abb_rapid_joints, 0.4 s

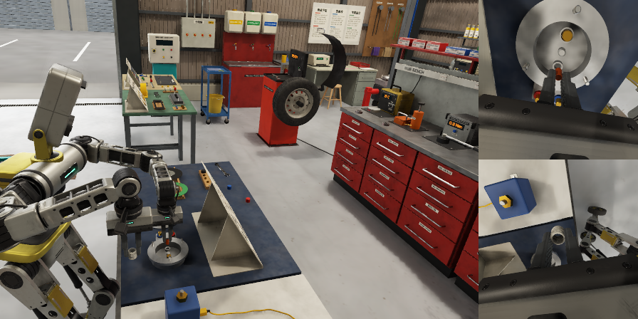R joints 122 57 -103 86 -74 105 -81, 454 -343 263, 0 0 -100, -94 -35 0, 20. L joints 82 3 -81 72 80 -96 -2, 471 -38 77, 0 0 -100, -94 -35 0, 11. Torso joints 396. Base. Camera 741 -1073 886, -2 91 -41, 100 5 6
T_ROB_R: MoveAbsJ [122.2,57.0,-103.2,86.0,-73.6,105.2,-81.2], vmax, fine, tool0;
T_ROB_R: g_MoveTo 20.5;
T_ROB_L: MoveAbsJ [82.3,3.3,-81.5,72.3,80.3,-95.5,-1.8], vmax, fine, tool0;
T_ROB_L: g_MoveTo 10.7;
Set_torso [395.7];
Set_base [0.0,0.0,0.0];

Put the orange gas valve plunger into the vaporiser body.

T_ROB_R: MoveAbsJ [122.1,57.1,-103.2,86.2,-73.7,105.1,-81.1], vmax, fine, tool0;
T_ROB_R: g_MoveTo 18.0;
T_ROB_L: MoveAbsJ [81.1,4.2,-83.3,72.6,79.8,-93.3,-2.0], vmax, fine, tool0;
T_ROB_L: g_MoveTo 7.9;
Set_torso [397.3];
Set_base [-0.2,0.1,0.0];
